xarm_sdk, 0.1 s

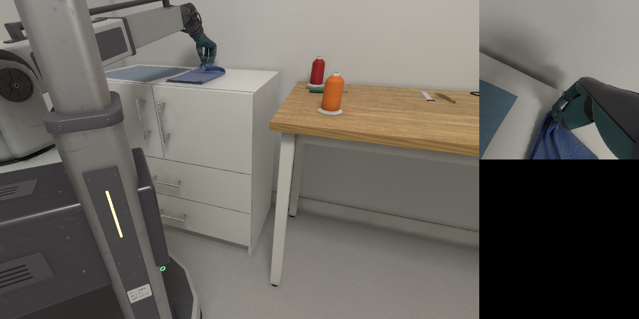R 657 -615 834, 0 1 -100, 49 -87 -1, 0, tips 15 45 122, 22 56 121, 2 52 124, -13 50 120, -28 52 106. Camera -556 -218 1013, 79 -37 -49, -43 -90 -1
arm.set_servo_cartesian([656.8, -615.0, 833.9, -179.2, -0.2, 29.2])
arm.set_gripper_position(0)
arm.move_thumb(15.4, 45.4, 121.8)
arm.move_index(22.4, 55.6, 121.3)
arm.move_middle(2.1, 51.5, 123.9)
arm.move_ring(-13.0, 50.1, 120.1)
arm.move_little(-28.4, 52.2, 106.3)

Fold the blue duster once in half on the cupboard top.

arm.set_servo_cartesian([657.0, -614.9, 835.3, -179.2, -0.2, 29.2])
arm.set_gripper_position(305)
arm.move_thumb(15.0, 19.8, 122.1)
arm.move_index(21.4, 73.1, 123.2)
arm.move_middle(3.6, 74.2, 122.8)
arm.move_ring(-13.0, 74.7, 120.2)
arm.move_little(-28.4, 74.7, 107.9)
